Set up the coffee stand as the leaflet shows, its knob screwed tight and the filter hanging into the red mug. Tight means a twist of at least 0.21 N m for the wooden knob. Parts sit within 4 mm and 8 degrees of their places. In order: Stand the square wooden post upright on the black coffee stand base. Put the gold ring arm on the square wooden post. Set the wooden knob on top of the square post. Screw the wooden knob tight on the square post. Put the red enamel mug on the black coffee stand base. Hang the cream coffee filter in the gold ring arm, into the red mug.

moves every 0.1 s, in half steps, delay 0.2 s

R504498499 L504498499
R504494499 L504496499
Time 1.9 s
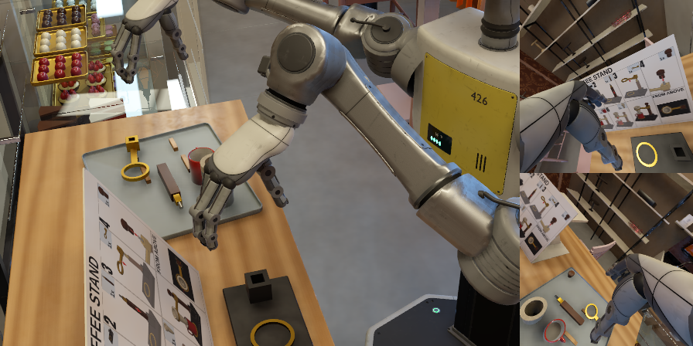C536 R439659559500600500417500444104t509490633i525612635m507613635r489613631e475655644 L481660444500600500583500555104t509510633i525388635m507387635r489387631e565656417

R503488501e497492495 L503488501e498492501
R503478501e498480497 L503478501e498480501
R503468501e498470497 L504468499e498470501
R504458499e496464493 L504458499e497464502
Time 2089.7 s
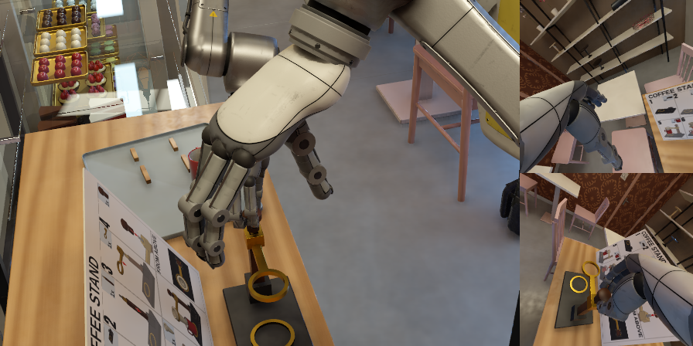C536 R483680471500600500473500404022t516532634i526570634m507570635r489544568e485583568 L491603375500600500583500556104t509510633i525388635m507387635r489387631e575600347

Rt501519494i499492498r500500497
Rt501517495i499493498m500492497r500501497
Rt500509498i499497499m500496499r500500499
Rt500501500i500499500m501500500r500500502
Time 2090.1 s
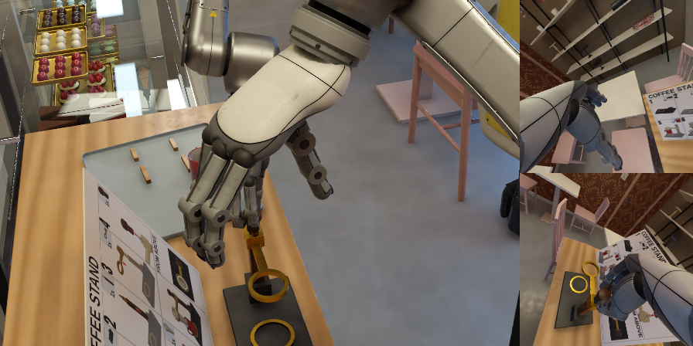C536 R483680471500600500473500404022t515532634i526569635m506569635r489544564e485583568 L491603375500600500583500556104t509510633i525388635m507387635r489387631e575600347

Rt500499500i500501500m500501500
hold
Rt500500499i500501500m500501500
Rt500500499i500502500m500501500
Rt499496500i500505500m500506500
Rt499495500r500500503
Rr500500504
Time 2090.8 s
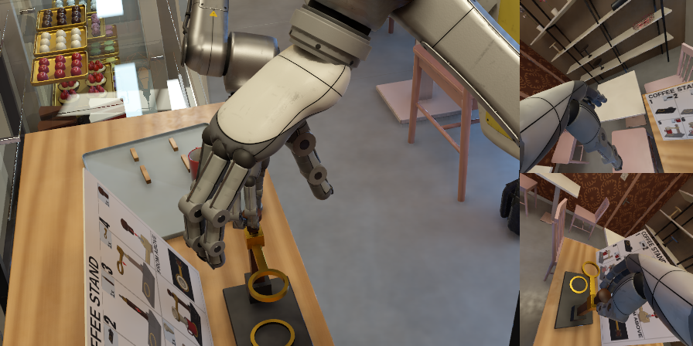C536 R483680471500600500473500404027t515529634i526572635m506572635r489544566e485583568 L491603374500600500583500556104t509510633i525388635m507387635r489387631e575600347

Rt500498500i500502500r500500504
Rr500500503
hold
hold
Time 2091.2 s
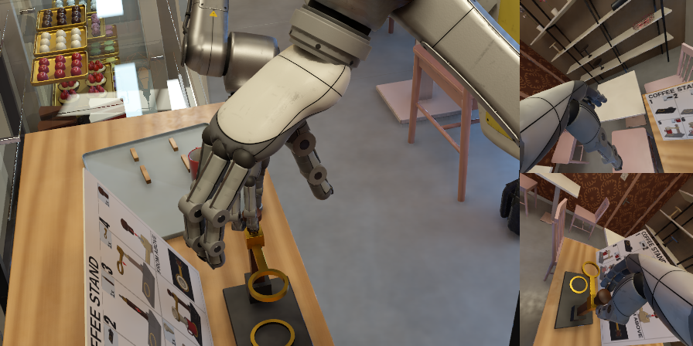C536 R483680471500600500473500404037t514524634i526577635m506577635r489544571e485583568 L491603374500600500583500556104t509510633i525388635m507387635r489387631e575600347

hold
Rt500503500i500498500m501496500
Rt501504500i500496500m501495500
Rt501504500m500495500
Rt501504500i500496500m500495499
Ri500496501m500497500
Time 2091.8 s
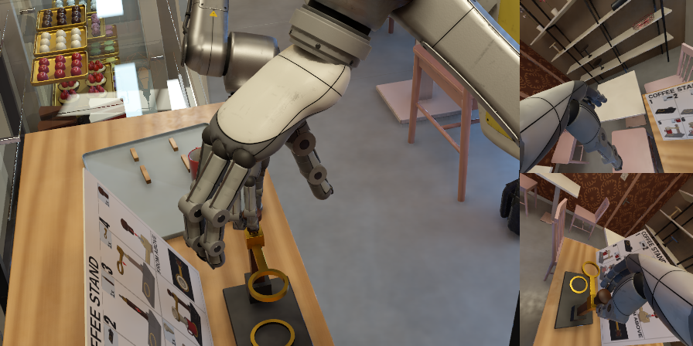C536 R483680471500600500473500404030t515527634i526574635m507573635r489544571e485583568 L491603374500600500583500556104t509510633i525388635m507387635r489387631e575600347

Rt500503500i500496500
Rt500503499i499500499m500498499
Rt501509498i499498499m500495498r500500497
Rt501514496i499496498m499493497
Rt501515496i499494499m499492497r500500497
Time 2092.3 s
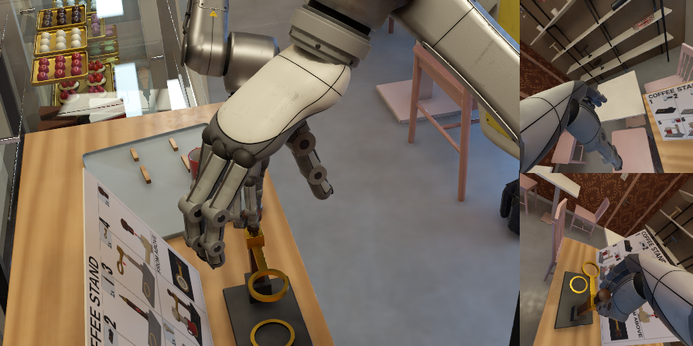C536 R483680471500600500473500404025t515530634i525570635m507570635r489544571e485583568 L491603375500600500583500556104t509510633i525388635m507387635r489387631e575600347

Rt501516496i499493498m499491497r500500497
Rt500508498i500497499m500496498r500500499
Rt500499500i500501500m501501500r500500501
Rr500500502
Rt500499500i500501500m500501500
Rt500499500i500501500m500501500
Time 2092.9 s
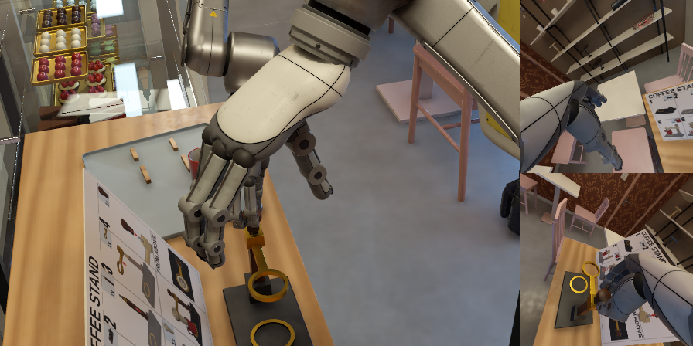C536 R483680471500600500473500404026t515529634i525571635m507571635r489544568e485583568 L491603374500600500583500556104t509510633i525388635m507387635r489387631e575600347

Rt500499500i500502500m500502500
Rt499497500i500503500m500504500
Rm500503500
Ri500502500m500503500r500500501
Ri500502500m500502500r500500502
Rt500499500
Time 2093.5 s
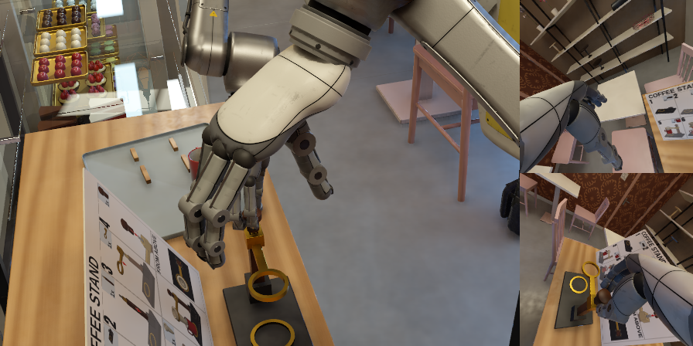C536 R483680471500600500473500404034t515526634i525575635m507576635r489544570e485583568 L491603374500600500583500556104t509510633i525388635m507387635r489387631e575600347

Ri500502500
Rr500500501
hold
Rt500503500i500498500m500497500
Rt501504500m500495500
Ri500497500
Rt500503500i500497500m500495500
Rt500503500
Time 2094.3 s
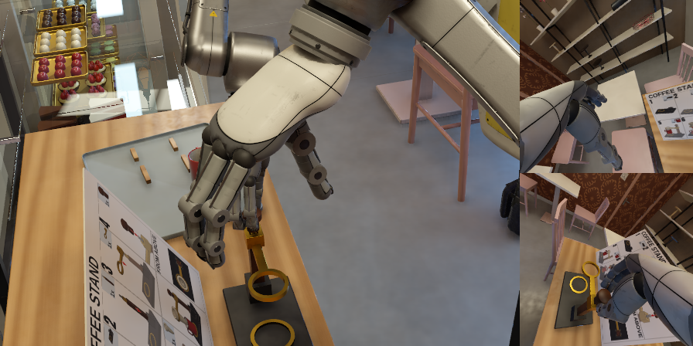C536 R483680471500600500473500404029t515529634i525574635m507572635r489544571e485583568 L491603374500600500583500556104t509510633i525388635m507387635r489387631e575600347

Rt500498500i500497500
Ri500497501m500501500
hold
Rt500505499i500501500m500497499
Rt501514497i499497498m500492497r500500498
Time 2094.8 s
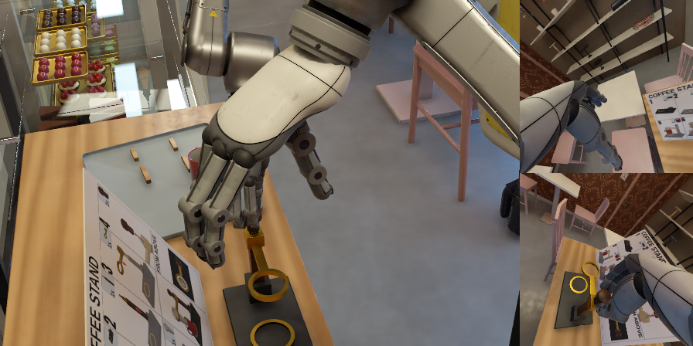C536 R483680471500600500473500404027t515527634i525570635m507571635r489544571e485583568 L491603374500600500583500556104t509510633i525388635m507387635r489387631e575600347

Rt502522494i499492497m499488496r500500497
Rt501518495i499493498m499491497
Rt500508498i500499499m500498498r500499500
Rt499497501i500505501m500505500r500500502
